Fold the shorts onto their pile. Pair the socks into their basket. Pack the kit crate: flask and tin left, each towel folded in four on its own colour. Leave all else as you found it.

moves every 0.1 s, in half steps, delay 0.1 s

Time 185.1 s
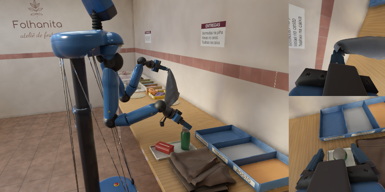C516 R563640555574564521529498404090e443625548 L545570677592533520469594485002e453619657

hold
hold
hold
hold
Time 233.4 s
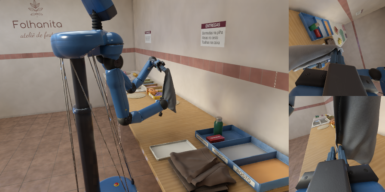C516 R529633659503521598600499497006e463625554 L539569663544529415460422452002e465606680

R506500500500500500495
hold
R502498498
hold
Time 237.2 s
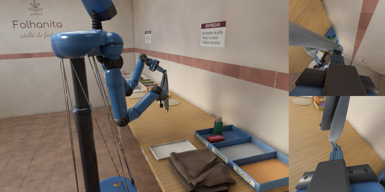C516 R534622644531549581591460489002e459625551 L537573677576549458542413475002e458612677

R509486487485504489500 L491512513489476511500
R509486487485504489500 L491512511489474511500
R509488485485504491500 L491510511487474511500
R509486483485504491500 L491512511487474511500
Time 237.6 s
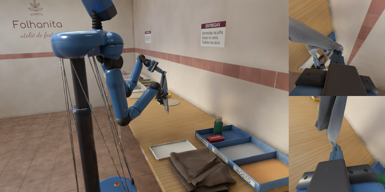C516 R536619641537556574588453492002e461625553 L536576680579552468553415492002e455614675

R509484485485504489500 L491512509487472511500
R509484487485504489500 L493512510487472511500
R509486489485504491500 L491516509487474513500
R509486489485504491500 L491518509487474513500
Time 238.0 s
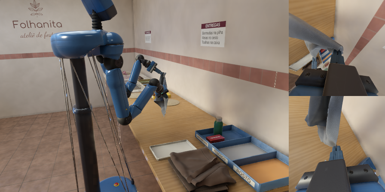C516 R538616638544561566583445495002e463625555 L534578683580557479560421512002e454615673

R509486491485504489500 L492516507489474511500
R509486491485504489500 L494514508489474511500
R507486490487504491500 L494514508487476511500
R507486490486504493500 L494514506487476511500
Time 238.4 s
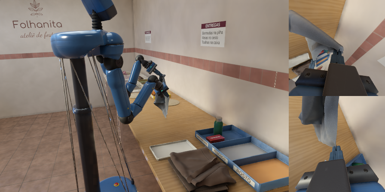C516 R540613636551565557579439499002e465624558 L533582685577563489562428531002e453616670

R507488490486502495500 L494514504488474507500
R504488492486502495500 L494514504486474505500
R504488492484502495500 L492514501484474505500
R504486492484502497500 L494516502484474505500
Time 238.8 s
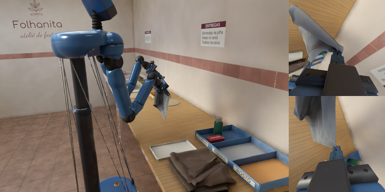C516 R542611634554568549576436505002e468623561 L532586686575566497558436551002e452617668

R504486494486502497500 L496520502484472505500
R506486494486504497500 L496520504484472505500
R508486495484504497500 L494518502484472503500
R506488496484502497500 L494516502484472503500
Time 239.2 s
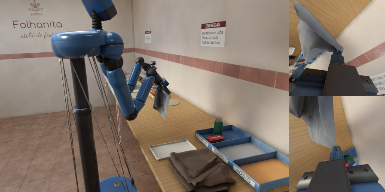C516 R543608632557572540575435510002e471622566 L530590687572569504547446569002e450618665

R504486494486502497500 L494518504484474505500
R504484494486502497500 L496518504484474505500
R504486496488502497500 L498518504484474505500
R504488496488502497500 L498518502486476505500
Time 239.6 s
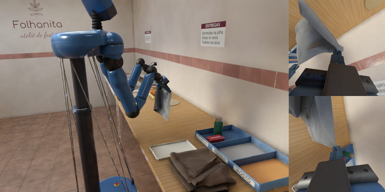C516 R544605631559574531574435516002e475619571 L529594688569572510533457584002e449619663

R504490494488502497500 L496516500486478503500
R504490496490502497500 L496514500488478503500
R504488496492502497500 L496514502490482503500
R502490496492500497500 L496512502490484503500
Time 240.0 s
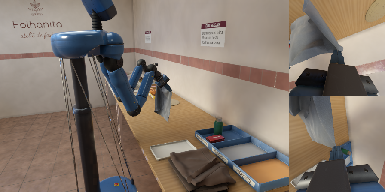C516 R545603630561575524573435520002e477618575 L529598688565575514519467592002e448620661

R502494498492500499500 L496510500492486501500
R500496500494502500500 L498508500494488502500
R500496500
hold
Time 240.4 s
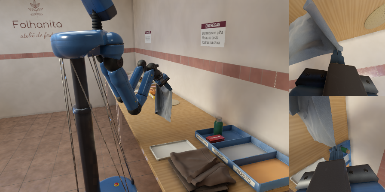C516 R546602630562576520573435523002e478617577 L528600688562577515510472596002e448620660

L498500500
hold
hold
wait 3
L500500500502504500500
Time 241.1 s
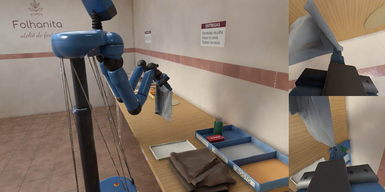C516 R546601630562576520573435523002e478617578 L528600688562577515511472596002e447620660

L500500500506508502500
R498500500 L500500500510512503500
R498502502500498498500 L500498498512514503500
L498498498514516503500
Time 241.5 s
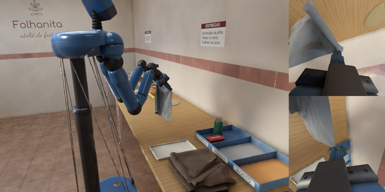C516 R546601630562576520573435523002e478617578 L528600688562577515516468593002e447620660

R498500500 L498498500516518503500
L498500500518518503500
L498502500520520505500
R500498498500500498500 L498502498520522505500
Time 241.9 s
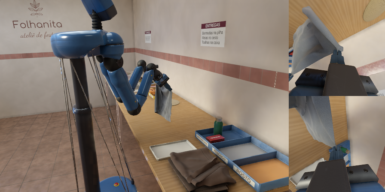C516 R545602630562575521572434523002e477617577 L528600688562577516529458586002e447620660

L498502498520524505500
L498500498522524505500
R498500500 L498498500522524503500
R498502500 L498498500522524503500
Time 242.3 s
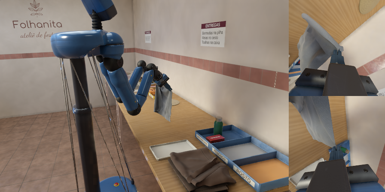C516 R545602630563575521571434523002e477617577 L528600687562577518547446570002e446621659

R498502500500500498500 L498500500522526505500
R498500498 L498502500522526505500
L498502500522524505500
R498500498 L498500500524524506500
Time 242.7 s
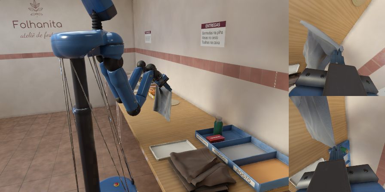C516 R545602630564574521571433523002e476618576 L527601687563576518560439552002e445621659

R498500498502500498500 L498500498524524506500
L498500498522524505500
R498500500500500498500 L498500498520524505500
R498500500 L498500500520522505500
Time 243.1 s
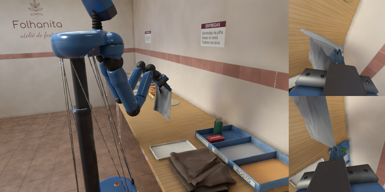C516 R545602629564574521570432522002e476618575 L527601687563575520570434528002e444622658

L498500500520522505500
R496500498 L498500498522524505500
R496500498500500498500 L498500498522526505500
R496500500 L498500500522526505500
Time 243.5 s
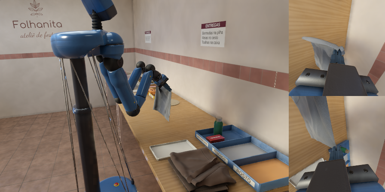C516 R544602629564573521570432522002e475618575 L527601686563575520576435505002e443622658

L496500500524526506500
R498502500 L496500500524526506500
R496502498500500498500 L498500500524526508500
L498500500524526508500
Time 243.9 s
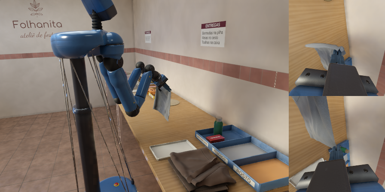C516 R544602629565573521569432522002e474619575 L526602686564574520577440478002e442622658

R498500500 L496500498524526506500
R496500500 L496500498522524505500
R496500502500500498500 L496502500522524505500
R498500500 L496502500520522505500
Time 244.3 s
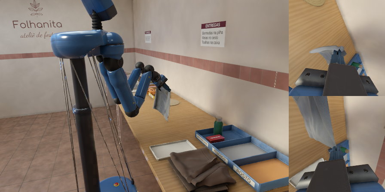C516 R543603629566572521569431522002e473619574 L525602686565573521573450453002e441622657

R498500500 L496502498518520505500
R496500498 L498500498518518505500
R496500498502500498500 L498500498516516503500
L498500498512514503500
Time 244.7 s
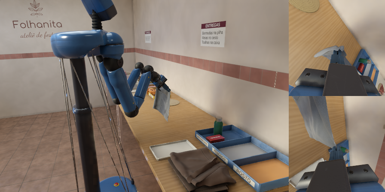C516 R542603629566572521568430522002e473619574 L525602685565573521566461436002e440623657

L498500498510512503500
hold
L500500500502502500500
hold
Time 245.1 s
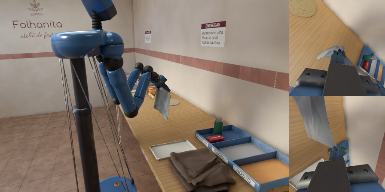C516 R542603629567571522568430521002e472620573 L524603685566573521560467427002e439623656

hold
hold
R498500500 L498500500504504500500
L498498500508510503500
R498500500 L498498500512514505500
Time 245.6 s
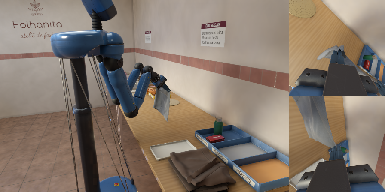C516 R542603629567571522568430521002e472620573 L524603685566572521559469425002e438623656

R498502498 L498498502516514505500
R498502498 L498500502518516503500
R498502498 L498500500518520505500
R498502500500500498500 L498500500520522505500
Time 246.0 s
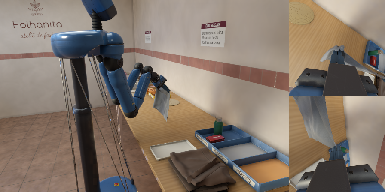C516 R542603629567571522568430521002e472620572 L524603685566572522550480416002e438623656

R498500500 L498500500522522505500
R498500498 L498500500522522507500
R498500498 L498500498522524507500
R498500500 L498500496524526508500
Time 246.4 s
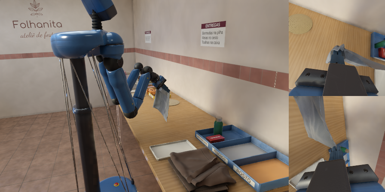C516 R541604628567571522567429521002e471620572 L523603685566572522535497406002e438623656

R496500500 L498500498526526506500
R496502500500500498500 L498500498524526506500
R496502500 L498502498524526508500
L498502500524526508500
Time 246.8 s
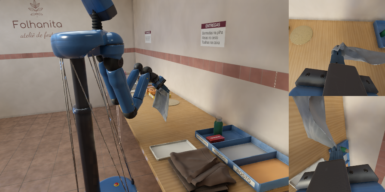C516 R541604628568570522567429521002e470620571 L523604685567571522515516402002e437624656

L498500500524524508500
R498500498 L498500500524524506500
L498500500522524505500
L496500500522522505500
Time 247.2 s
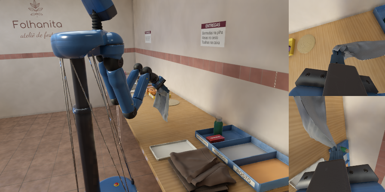C516 R540604628568570522567429521002e470621571 L522604685567571522495534406002e436624655

R498500500 L498500500522522507500
L500502500522524507500
R500502498 L500502500524524508500
R498502498 L498502500524524508500
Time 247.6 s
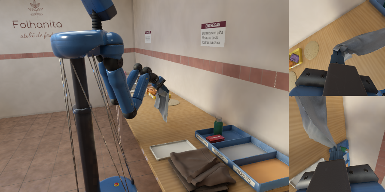C516 R540604628568570522567429521002e470621571 L522605685567571522474550417002e435624655

L496500498524526508500
R496500498 L496500498524526508500
R496500498 L496500500526524508500
R496500498 L496500500526524506500
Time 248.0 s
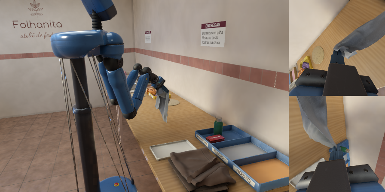C516 R540605628568570522567429521002e469621570 L521605685567571522458560432002e435624655

R496500500 L496500498524526506500
L496500500522524507500
R498500500 L498500502522522507500
L498500500520522507500
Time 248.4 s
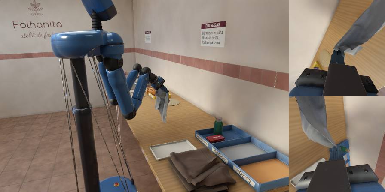C516 R539605627568570522567429521002e469621570 L520605685568570522444568453002e434624655

L498502498518520505500
R498500500 L498500500518518505500
L498498500516516505500
R498500500 L498500498512512503500
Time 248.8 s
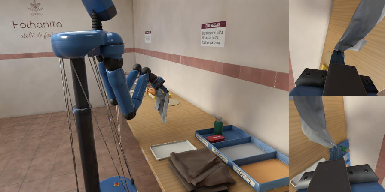C516 R539605627568570522567429521002e469621570 L520605686568570521435571472002e433624655

R498500500 L498500498510510503500
L498500498506506502500
hold
hold
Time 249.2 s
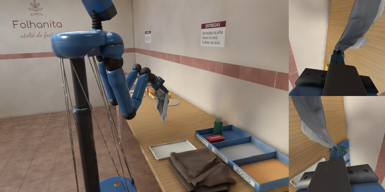C516 R539605627568570522567429521002e469621569 L519605685568570521432571480002e433624654

hold
hold
hold
hold
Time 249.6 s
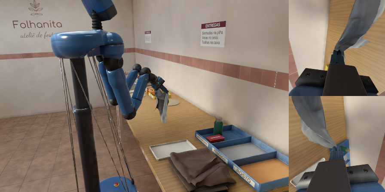C516 R539605627568570522567429521002e469621569 L519605685568570521432571480002e433624654

hold
hold
hold
hold
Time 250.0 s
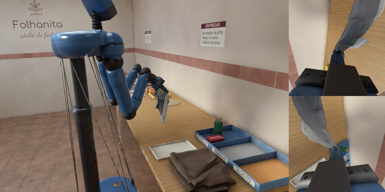C516 R539605627568570522567429521002e469621570 L519605685568570521432571480002e433624654

hold
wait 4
R502498498 L500498506
R504498496 L499498512
R504498496 L499498516
